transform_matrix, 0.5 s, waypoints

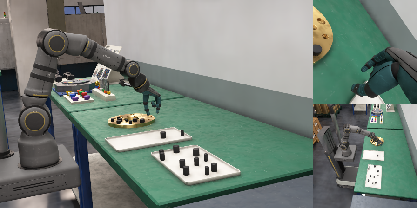R 527 96 77, 0 0 -100, 97 22 0, 18, tips 12 18 105, 13 61 105, 5 37 61. Base. Camera -62 -1412 441, 37 91 -20, 92 -38 -5
matrix: -0.225 0.974 0.000 0.527 0.974 0.225 0.004 0.096 0.004 0.001 -1.000 0.077; gripper: 0.018; thumb: 0.012 0.018 0.105; index: 0.013 0.061 0.105; middle: 0.005 0.037 0.061
base: 0.000 0.000 0.000

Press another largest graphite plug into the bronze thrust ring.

matrix: -0.048 0.999 0.004 0.507 0.999 0.048 0.002 -0.040 0.002 0.004 -1.000 0.064; gripper: 0.019; thumb: 0.012 0.017 0.105; index: 0.012 0.061 0.105
